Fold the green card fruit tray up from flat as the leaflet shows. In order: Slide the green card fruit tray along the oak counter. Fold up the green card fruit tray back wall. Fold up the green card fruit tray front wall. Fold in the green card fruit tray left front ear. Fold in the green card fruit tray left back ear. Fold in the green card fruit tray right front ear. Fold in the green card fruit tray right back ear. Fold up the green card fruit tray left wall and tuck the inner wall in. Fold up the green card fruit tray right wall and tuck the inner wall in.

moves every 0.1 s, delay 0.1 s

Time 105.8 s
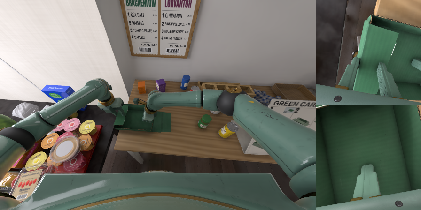C554 R479647328463593504507498600000e564570305 L447633331513599499599487495035e392581276 E500554

hold
hold
hold
hold
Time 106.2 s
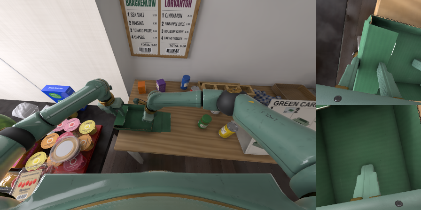C554 R479647328463593504507498600000e564570305 L447634331513599499599487494035e392581276 E500554

hold
hold
hold
hold
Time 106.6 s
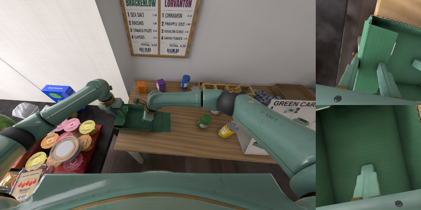C554 R479647328463593504507498600000e564569305 L446634331513599499599487494035e393581275 E500554

hold
hold
hold
hold
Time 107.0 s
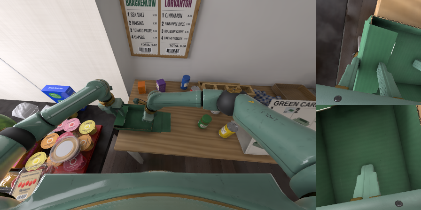C554 R479647328463593504507498600000e564569305 L446634331512599499599488494034e393581275 E500554

L500508500
L500508500500500501514
hold
L501505500499500500485
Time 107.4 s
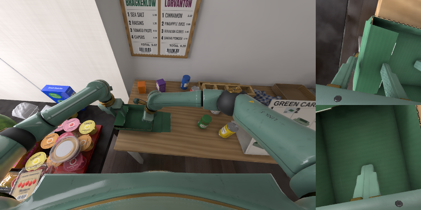C554 R479646327463593504507498600000e564569305 L446635331512599499599488494048e393581275 E500554

hold
hold
hold
L500504500500500504497
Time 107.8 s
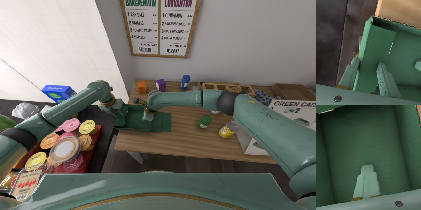C554 R479646327463593504507499600000e564569305 L447636331512599498599488494034e393581275 E500554

L499505500500500507494
L500506500500500506500
L501507500500500504496
L500508500500500504500
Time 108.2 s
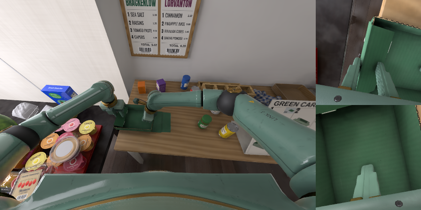C554 R479647328463593504507498600000e564569305 L446637331502600499600498494028e395581277 E500554

L500509500500500503493
L500510499
L499511499499500500490
L498512499
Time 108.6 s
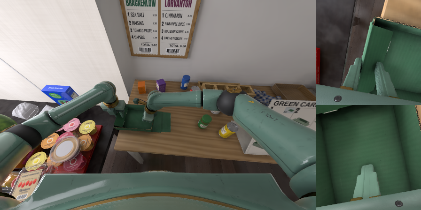C554 R479647328463593504507498600000e564569305 L445637331499600500600501494025e395582278 E500554

L498513499
L498513499
hold
hold
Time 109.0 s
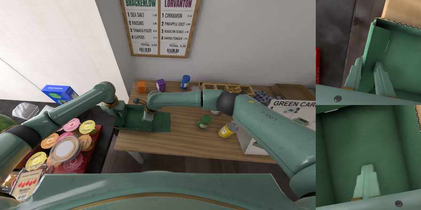C554 R479647328463593504507498600000e564570305 L445638331500600500600500494022e395582277 E500554

hold
hold
hold
hold
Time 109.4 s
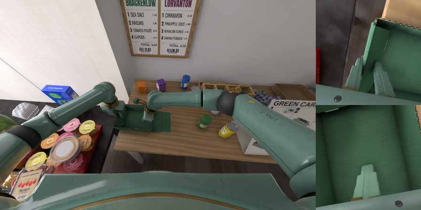C554 R479647328463593504507498600000e564569305 L445638331500600500600500494021e395582277 E500554

L500509499499499500506
Le504507497
hold
L501508499499500500500
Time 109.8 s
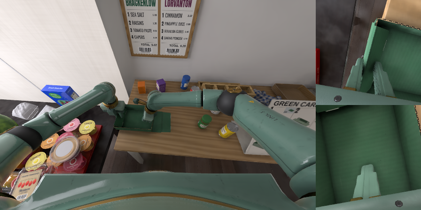C554 R479646328463593504507498600000e564569305 L445638331500600500600500495020e396583277 E500554

hold
hold
hold
hold
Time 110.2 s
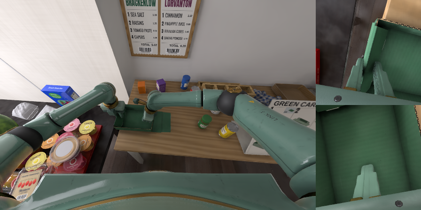C554 R479646328463593504507498600000e564569305 L445639331499600500600501495019e396583277 E500554

hold
hold
hold
hold
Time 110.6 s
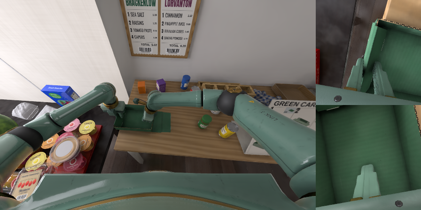C554 R479646328463593504507498600000e564569305 L445639331499600500600501495019e396583277 E500554

hold
hold
hold
hold
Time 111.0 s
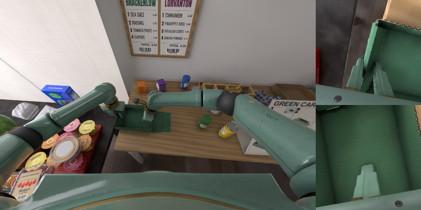C554 R479646327463593504507499600000e564569305 L445639331499600500600501495018e396583276 E500554

L500505499499500500504
L500505499499500500490
L500506499
L500506499
